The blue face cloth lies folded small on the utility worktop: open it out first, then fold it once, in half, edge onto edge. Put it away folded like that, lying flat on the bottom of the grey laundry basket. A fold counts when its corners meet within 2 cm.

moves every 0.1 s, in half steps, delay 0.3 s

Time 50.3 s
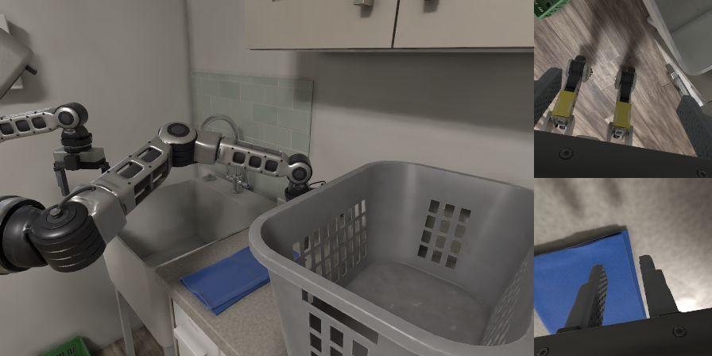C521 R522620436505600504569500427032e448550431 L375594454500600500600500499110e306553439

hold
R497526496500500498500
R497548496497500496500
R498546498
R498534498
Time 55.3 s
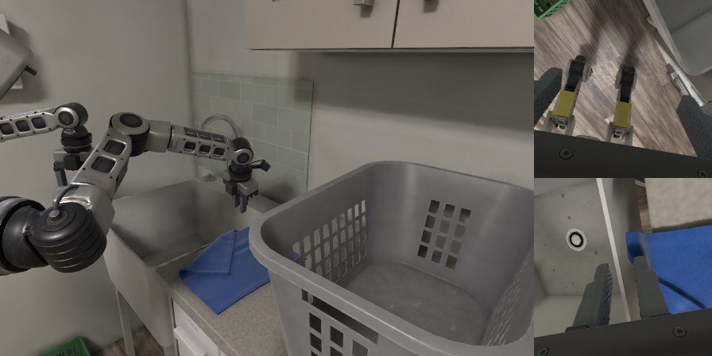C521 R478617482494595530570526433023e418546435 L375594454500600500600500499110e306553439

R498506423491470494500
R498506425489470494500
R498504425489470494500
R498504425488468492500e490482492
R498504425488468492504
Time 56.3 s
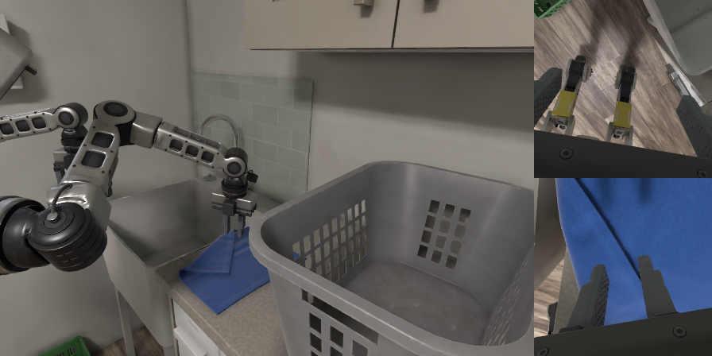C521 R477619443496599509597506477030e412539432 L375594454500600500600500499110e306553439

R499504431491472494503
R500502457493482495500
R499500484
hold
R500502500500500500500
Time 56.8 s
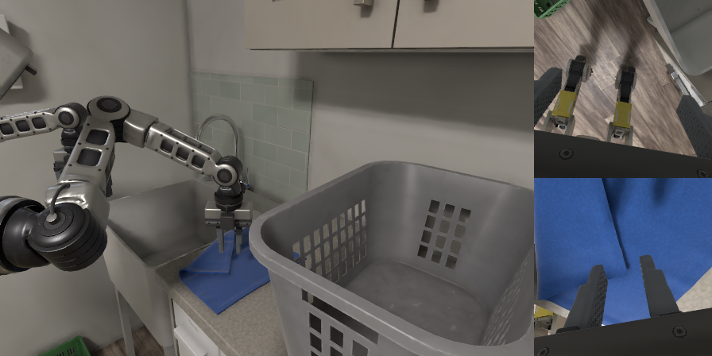C521 R477620425500600500600500502033e410536430 L375594454500600500600500499110e306553439

hold
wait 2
R496524499500502500500
R491546498500504500500
R493546497
R498534498
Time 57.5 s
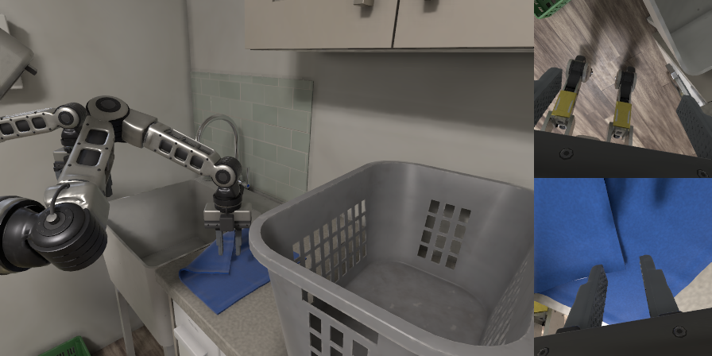C521 R476620425500600500600500502033e411537431 L375594454500600500600500499110e306553439

R500526498
R498522500500500500489
R496514501
R492504501500500500489
R490500500
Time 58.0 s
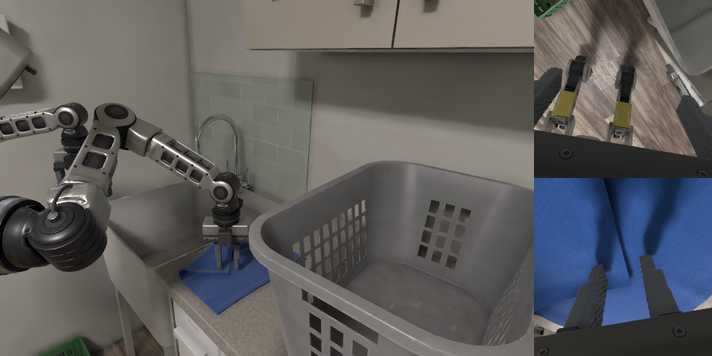C521 R475631425500600500600500500033e412542433 L375594454500600500600500499110e306553439

R488500500500500500494
R488502500500500500494
R490502500
hold
hold
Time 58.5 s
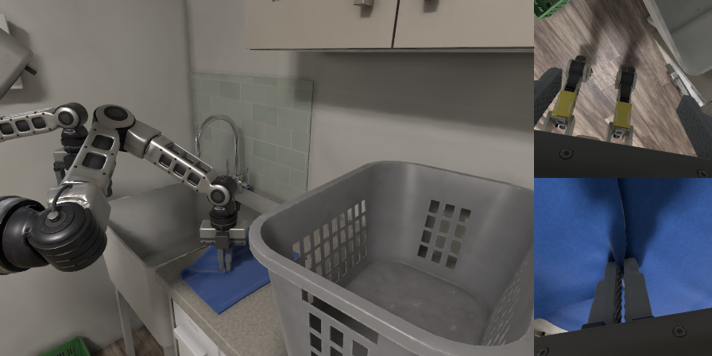C521 R473632425500600500600500500005e410542433 L375594454500600500600500499110e306553439

R500502500500500500490
hold
hold
R492474503500512510500
R483448507499524518500
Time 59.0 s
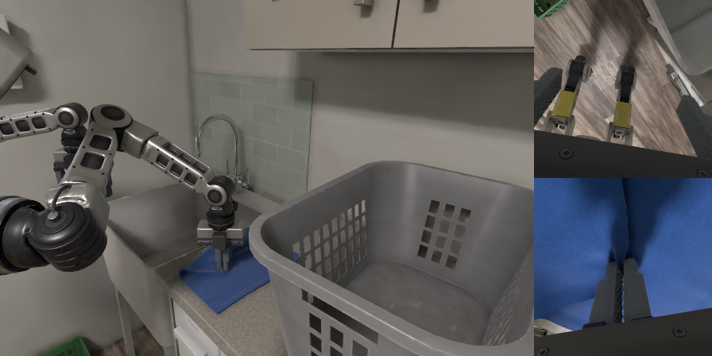C521 R472632425500600500600500500004e409541433 L375594454500600500600500499110e306553439

R474438511500528520500
R464440513498528523500
R457446518498528523500
R447454524498528523500
R440462527498528523500
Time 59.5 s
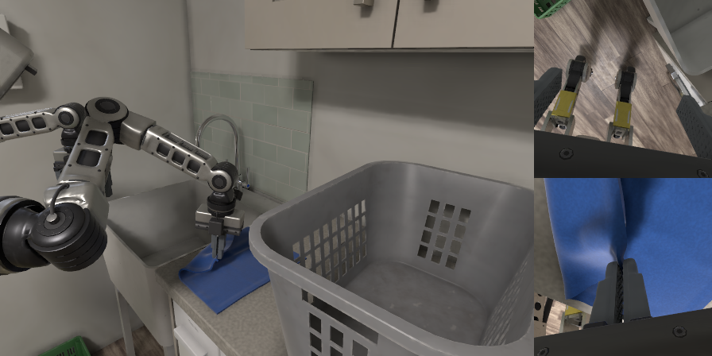C521 R466620427486599501597514481004e409536430 L375594454500600500600500499110e306553439

R436472528498528523500
R432488529500528522500
R430500529500528522500e479492488
R434512528498528523500e495482485
R438524528498528523500e502486491
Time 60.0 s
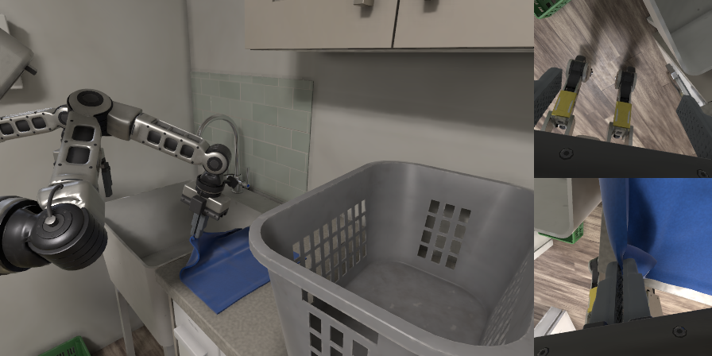C521 R450611434467594505584532457004e402533426 L375594454500600500600500499110e306553439

R446536524500528522500
R455546521500528522500
R466552514500526520500
R476552511499524518509
R483546507499520516500
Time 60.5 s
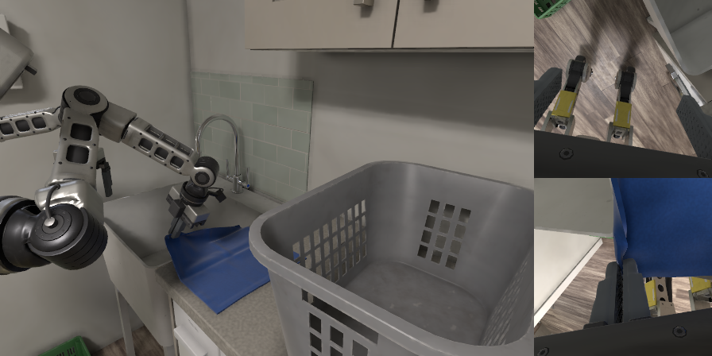C521 R434619441450586515562547437004e402532426 L375594454500600500600500499110e306553439

R489538506498516513510
R493522505499510506509
R493502505500504502508
R497488505
R500476500
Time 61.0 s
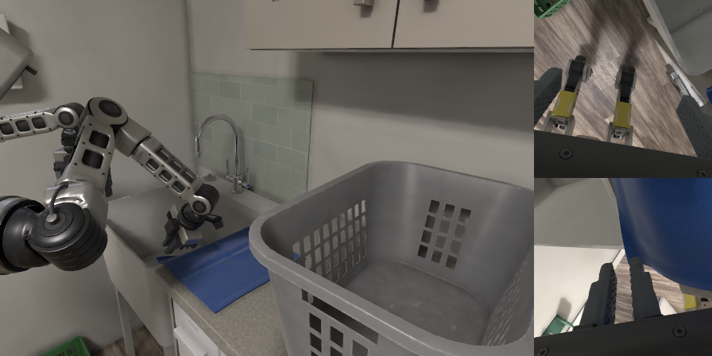C521 R430629443443579523544553428014e408538431 L375594454500600500600500499110e306553439

R512446488
R520424478
R515446483
R505480495
hold
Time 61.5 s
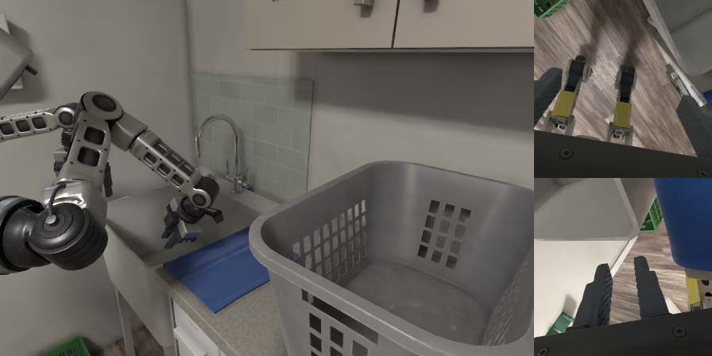C521 R432619441443579524544553428023e406532426 L375594454500600500600500499110e306553439

hold
hold
hold
R500502500
hold
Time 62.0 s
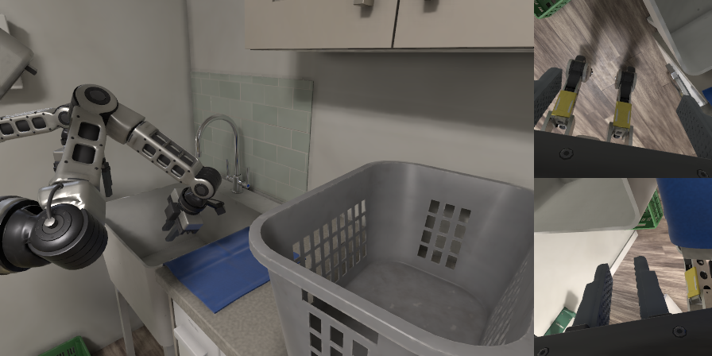C521 R432616440443579523544553428023e406530425 L375594454500600500600500499110e306553439

hold
hold
hold
hold
hold
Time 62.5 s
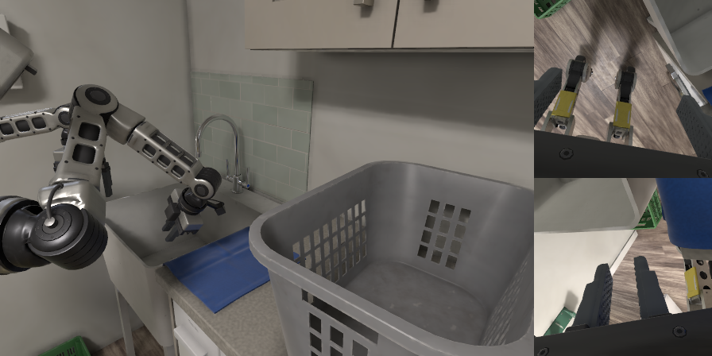C521 R432616440443579523544553428023e406530426 L375594454500600500600500499110e306553439

hold
hold
hold
hold
hold
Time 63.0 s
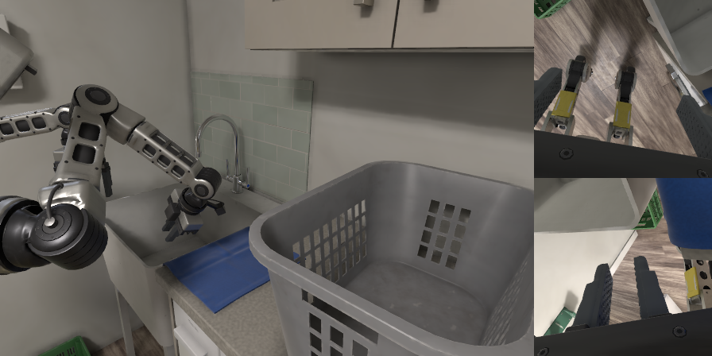C521 R432616440443579523544553428023e406530426 L375594454500600500600500499110e306553439

hold
R528506489492498487497
R559512479485496476494
R571514475482494471500
R573514474482494471500e504514509
R573512474482494471500
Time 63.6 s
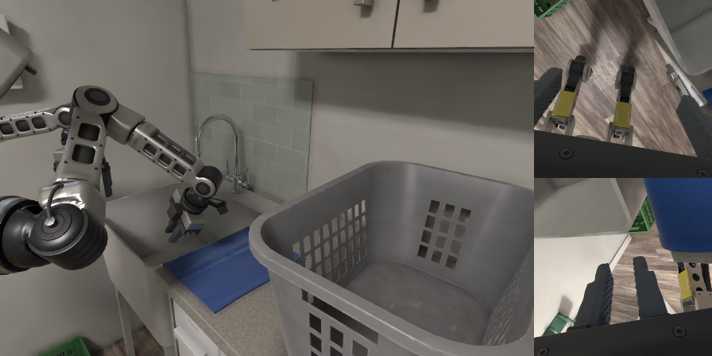C521 R438617438450584518549545426017e406532427 L375594454500600500600500499110e306553439

R573512474482496471495
R571512475482496471500
R571512475482496471500
R573510474482494471500
R573510474482494471497
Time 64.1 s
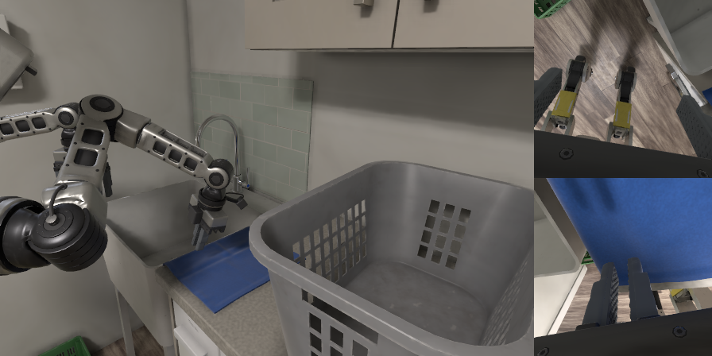C521 R458621431474597501562518423012e407537430 L375594454500600500600500499110e306553439

R573510474482494469500
R573508474482496469500
R573506476482496471500
R571508475482494471493
R571508475482494471500
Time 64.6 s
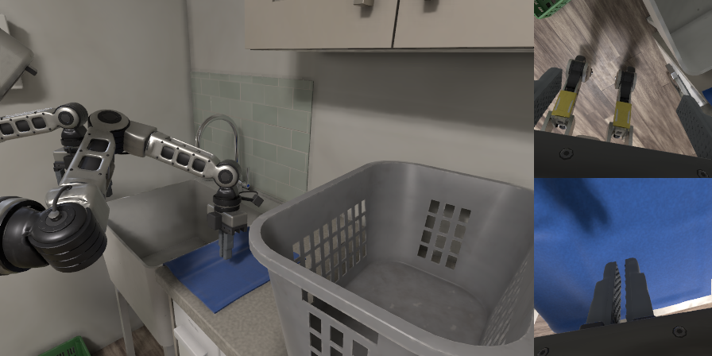C521 R478623424502599484566487426007e408546434 L375594454500600500600500499110e306553439

R567510477485496472500
R550520483490496479500
R530528486494498489500
R518532488
R516532489500500498500
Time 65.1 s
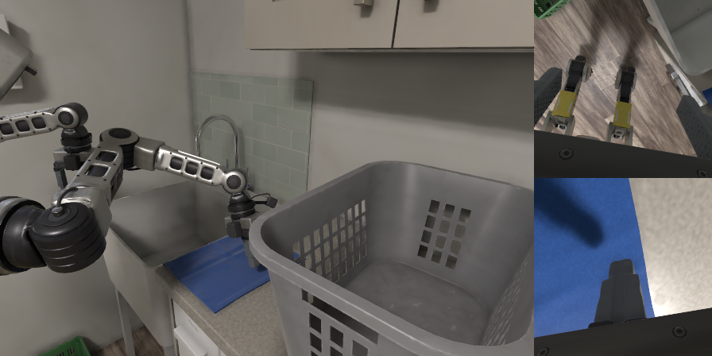C521 R495627418526592471563461433000e411557438 L375594454500600500600500499110e306553439

R525522479e533502502
R535508469
R542506464
R546504463
R544504461
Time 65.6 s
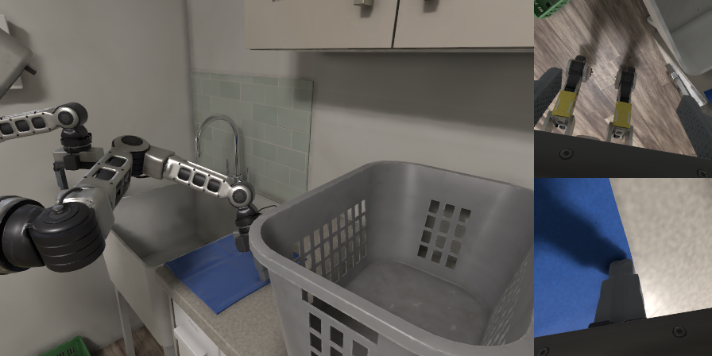C521 R502632413528591470562459433000e419560439 L375594454500600500600500499110e306553439

R540498464
R521466482
R502436498
R493446505
hold
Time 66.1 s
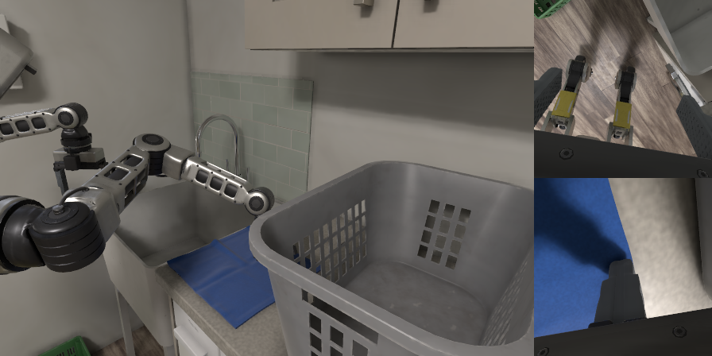C521 R512630405528591470562459433000e430558438 L375594454500600500600500499110e306553439

R502500500
hold
R497500507500500500510
R485498541505500505507
R471498576512498508500
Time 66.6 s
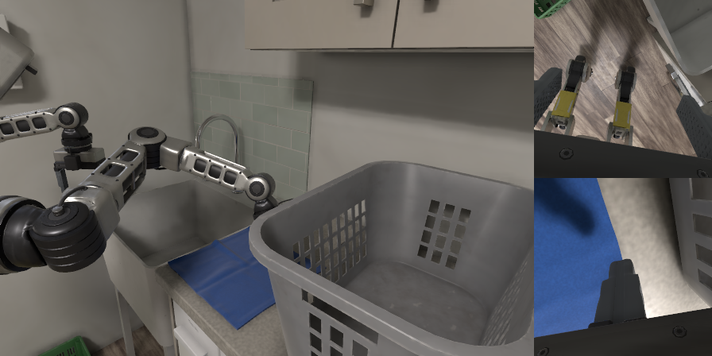C521 R511623406528591470562459433000e428554437 L375594454500600500600500499110e306553439

R463498594514498508500
R461498597514500510510
R463496596514500510500
R464496594514498510514
R463496594514498510500
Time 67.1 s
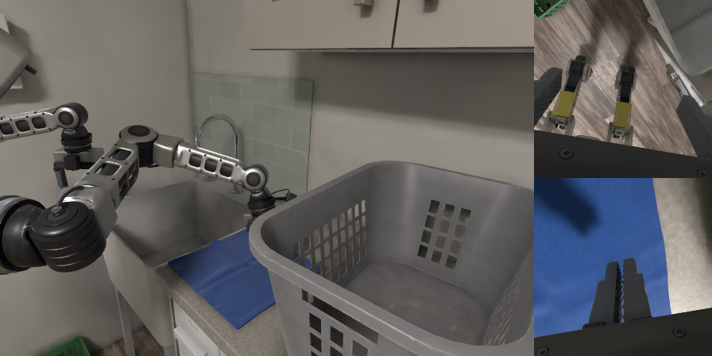C521 R504622424522595479565469431004e421553438 L375594454500600500600500499110e306553439

R463498594514500510505
R463498596514500510500
R463496596514498510504
R465496596514498510500
R464496594514500510505
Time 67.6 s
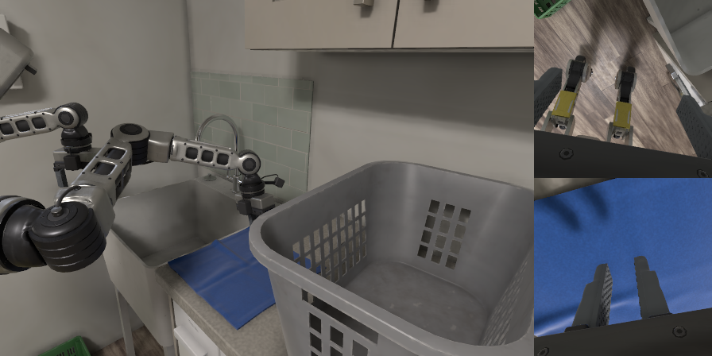C521 R494621450514599491568484428023e417553437 L375594454500600500600500499110e306553439

R464498594514500510500
R466496590514498508500
R478496555
R493498518504500501500
hold
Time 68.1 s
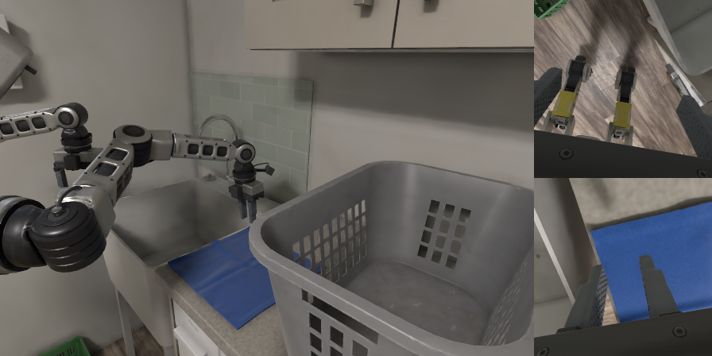C521 R484620475506600503569498428032e419554438 L375594454500600500600500499110e306553439

R502500500
R500506500
R504528497498500498500
R505550493495502497500
R505550493
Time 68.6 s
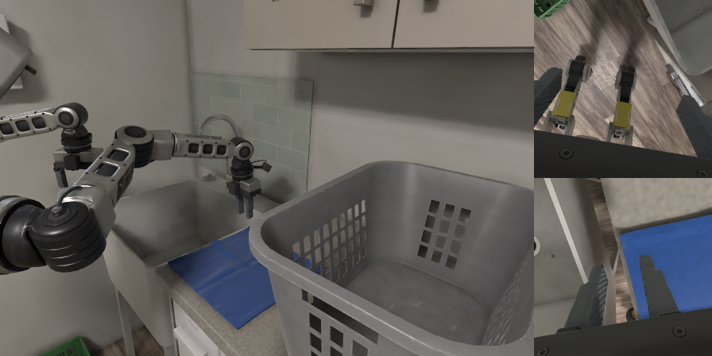C521 R483620478505600505569500428032e419554438 L375594454500600500600500499110e306553439

R502538498498500498500
R500528500
R500524500500500500489
R504516497
R507506493500500500490
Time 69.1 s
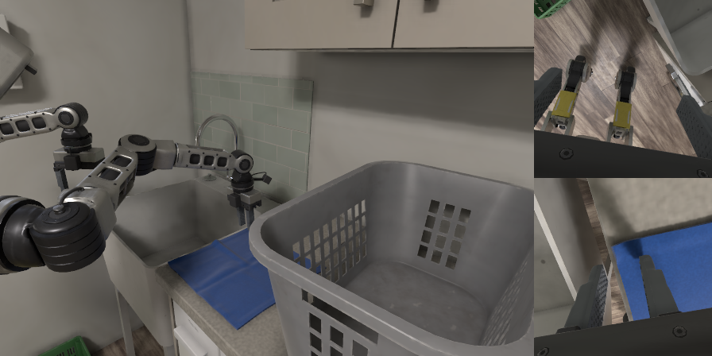C521 R483631477507600502569497427032e420561439 L375594454500600500600500499110e306553439

R508502490
R506502491500500500494
R506502491500500500494
R507504493
hold
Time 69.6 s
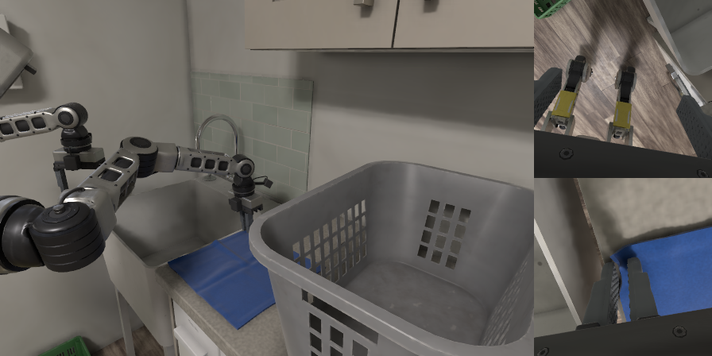C521 R485633475507600502569497427003e420561439 L375594454500600500600500499110e306553439

R504502497
hold
hold
hold
hold
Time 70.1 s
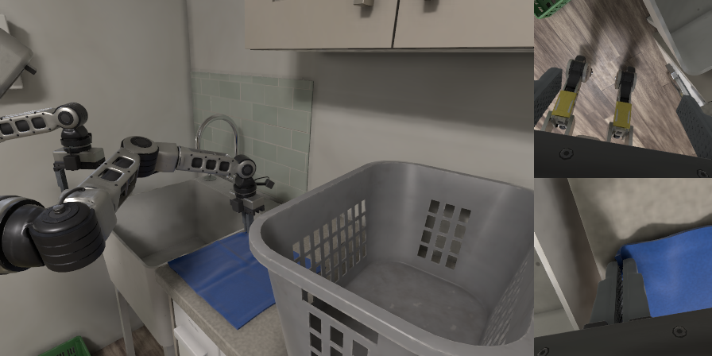C521 R486633474507600503569497427003e421561439 L375594454500600500600500499110e306553439

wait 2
R512466488495500495500e502482498
R526432475488500492500e503468493
R540420462488500492500
R550432452488500492500
R561448444488502492500
R566460439489500494500
R570470436491500494500
